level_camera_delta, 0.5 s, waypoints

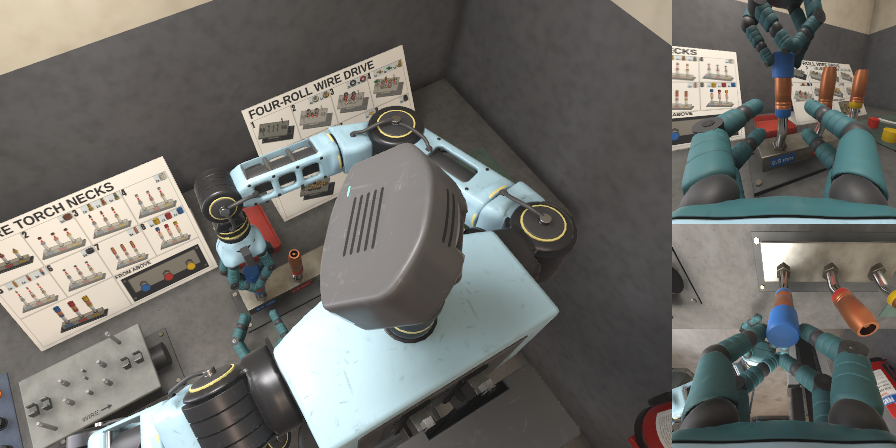R -174 876 391, 13 97 -22, 87 0 50, 27, tips 19 -22 131, 19 21 131, -19 0 128, -19 -11 129. L -173 959 336, -11 -22 97, 99 0 11, 42, tips 19 29 131, 19 -30 132, -19 -29 131, -19 29 131. Base. Camera 1079, -2 86 50, 100 2 0

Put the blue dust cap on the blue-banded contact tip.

R499507500500500500485t500510497i500484495m500492495r500508496 L501500500500500500499t500500500i500500500m500500500r500500500 B500500500
